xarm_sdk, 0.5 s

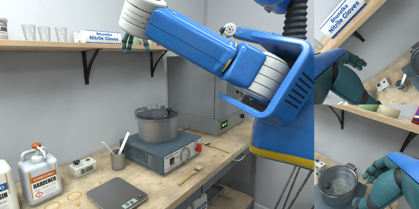R 507 -306 535, 3 47 -88, 100 0 4, 46, tips 15 17 124, 21 77 126, 4 78 125. L 604 99 598, 0 0 -100, -100 0 0, 96, tips 15 12 123, 21 -106 124, 4 -106 125. Base. Camera -25 757 549, 61 -76 -21, -78 -62 -4
right.set_servo_cartesian([507.5, -305.7, 535.1, 177.6, -28.2, 91.3])
right.set_gripper_position(403)
right.move_thumb(15.1, 16.6, 124.3)
right.move_index(21.1, 76.7, 125.5)
right.move_middle(4.1, 77.7, 125.3)
left.set_servo_cartesian([603.9, 99.1, 598.3, 179.9, 0.1, -90.0])
left.set_gripper_position(850)
left.move_thumb(15.1, 11.9, 123.1)
left.move_index(21.2, -105.6, 124.3)
left.move_middle(4.1, -106.1, 125.3)
base.move(0.0, 0.0, 0.0)

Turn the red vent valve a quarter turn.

right.set_servo_cartesian([547.5, -306.4, 446.9, 173.1, -45.0, 90.8])
right.set_gripper_position(384)
right.move_thumb(15.1, 17.8, 124.4)
right.move_index(21.1, 76.0, 125.0)
right.move_middle(4.1, 76.2, 125.3)
left.set_servo_cartesian([604.0, 98.8, 598.1, 179.9, 0.1, -90.0])
